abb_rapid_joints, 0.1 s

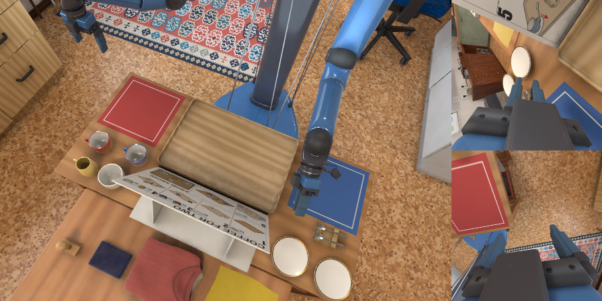R joints 49 29 83 0 -112 -49, 420 -601 178, 0 0 -100, 0 -100 0, 94. L joints 3 8 84 -12 -45 -71, 649 277 92, 72 18 -67, -63 -22 -74, 21. Torso joints 704. Base. Camera 937 87 926, -41 -11 -91, -40 91 7
T_ROB_R: MoveAbsJ [48.6,28.5,83.3,0.0,-111.9,-48.6], vmax, fine, tool0;
T_ROB_R: g_MoveTo 94.0;
T_ROB_L: MoveAbsJ [3.0,8.4,84.0,-11.5,-45.3,-71.0], vmax, fine, tool0;
T_ROB_L: g_MoveTo 21.1;
Set_torso [704.2];
Set_base [0.0,0.0,0.0];

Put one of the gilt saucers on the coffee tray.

T_ROB_L: MoveAbsJ [4.6,8.4,82.0,-8.0,-40.0,-78.2], vmax, fine, tool0;
